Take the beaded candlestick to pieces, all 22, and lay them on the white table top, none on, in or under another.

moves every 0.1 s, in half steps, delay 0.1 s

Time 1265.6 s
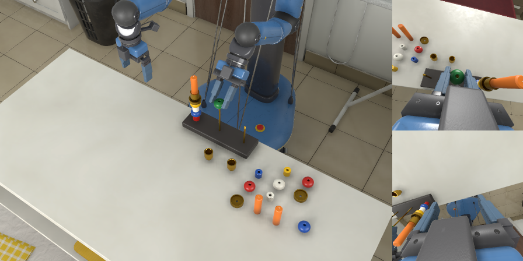C551 R436753517500600500425500566094e462718588 L501758485460571442417500556035e563754578

L508462493
L523470483500500500497
L542484468498500499497
L556496457
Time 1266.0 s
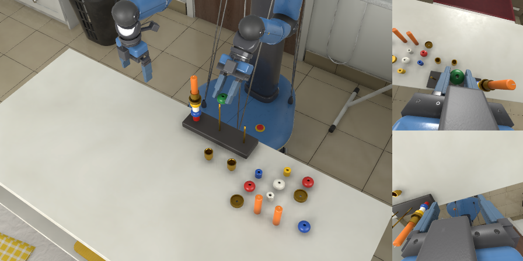C551 R436753517500600500425500566094e462718588 L508752480460571441417500556035e562754574

L566496451
L570498449
L572504445500500500497
L570514444500500500497
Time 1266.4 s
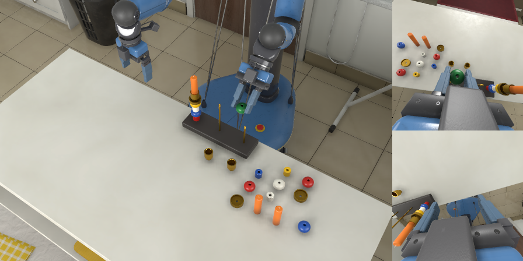C551 R436753517500600500425500566094e462718588 L522752469460570441417500556035e564753569

L565526449500498500497
L556544457500498500497
L546560468
L534572477
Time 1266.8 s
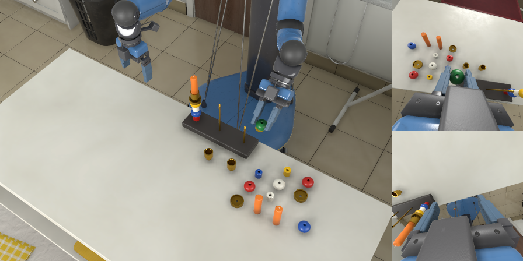C551 R436753517500600500425500566094e462718588 L534762459460571441417500556035e566753566

L521582486
L513582489
L509578491
L508570493
